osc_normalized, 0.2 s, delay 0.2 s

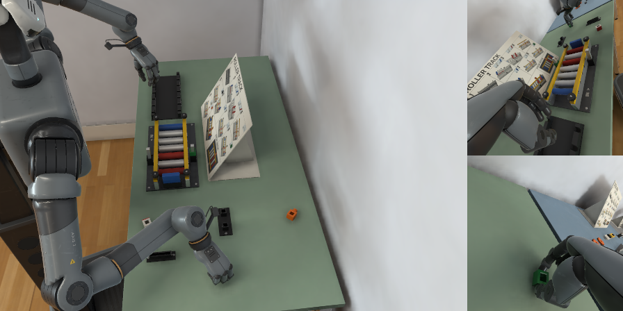R 380 -397 797, 0 0 -100, 32 -95 0, 7, tips 15 29 123, 25 62 124, 6 44 69, -13 40 61. L 410 418 954, 1 0 -100, -49 87 -1, 24, tips 17 -27 123, 25 -67 125, 6 -67 125, -13 -40 67. Base. Camera 169 -945 1932, 29 63 -72, 91 -41 1

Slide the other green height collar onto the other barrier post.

[-0.005, 0.024, 0.188, 0.000, -0.001, 0.013, 1.00, 0.000, 0.000, 0.000, 0.000, 0.000, 0.000, 0.000, 0.000, 0.000, 0.000, 0.000, 0.000, 0.000, 0.000, 0.000, 0.000, 0.000, 0.000, 0.50, 0.000, 0.000, 0.000, 0.000, 0.000, 0.000, 0.000, 0.000, 0.000, 0.000, 0.000, 0.000, 0.000, 0.000, 0.000]
